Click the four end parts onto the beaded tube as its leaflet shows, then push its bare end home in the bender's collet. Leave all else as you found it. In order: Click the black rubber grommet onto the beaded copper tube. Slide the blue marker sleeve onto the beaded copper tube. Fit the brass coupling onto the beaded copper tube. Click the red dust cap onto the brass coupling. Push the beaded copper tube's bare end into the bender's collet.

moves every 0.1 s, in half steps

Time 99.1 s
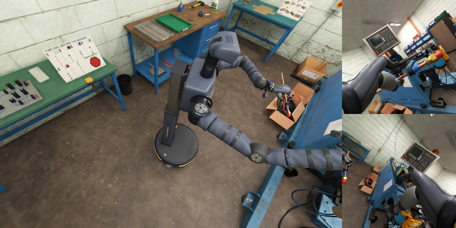C556 R709626313546582534566442549096t515488623i521606624m504606625r487607622l472604602e616651302 L714669401567571478433571523004t515463624i523444625m507444625r490460559l480462554e666667498

B572498474
B570498474
B569498475
B568498475
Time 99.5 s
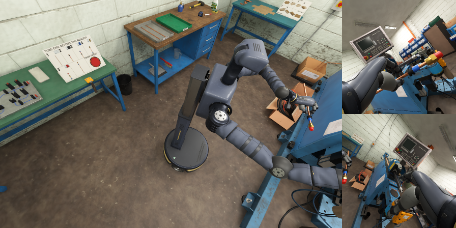C556 R729626290549582531569442543096t515488623i521606624m504606625r487607622l472604602e636651287 L742670377565571473435571528004t515463624i523444625m507444625r490460559l480462554e701667478

B566498476
B564498477
B563498478
B561499478
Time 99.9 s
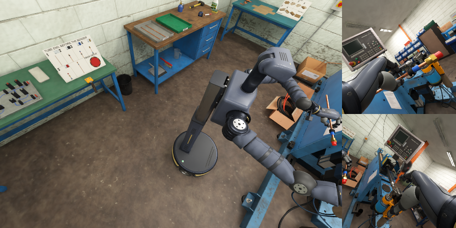C556 R745625268551582527572442538096t515488623i521606624m504606625r487607622l472604602e652651271 L765669354563571468437571533004t515463624i523444625m507444625r490460559l480462554e732667457

B559499480
B557499480
B555499480
B552499481
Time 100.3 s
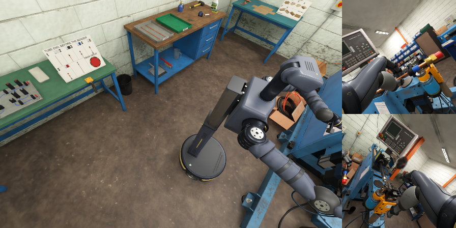C556 R759626247552582524575442533096t515488623i521606624m504606625r487607622l472604602e666651257 L784669332561571464439571537004t515463624i523444625m507444625r490460559l480462554e757667437

B549499482
R498498502 B547499483
B544499484
L498498502 B541499485
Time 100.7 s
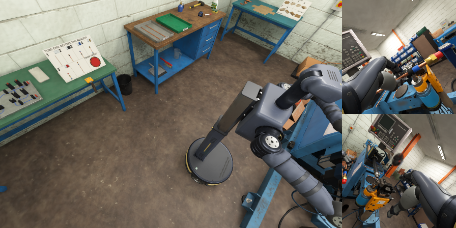C556 R769626229554582521576442529096t515488623i521606624m504606625r487607622l472604602e677651244 L798669312558571460442571540004t515463624i523444625m507444625r490460559l480462554e778667419

B538499487
B536499489
B533500490
B529500491
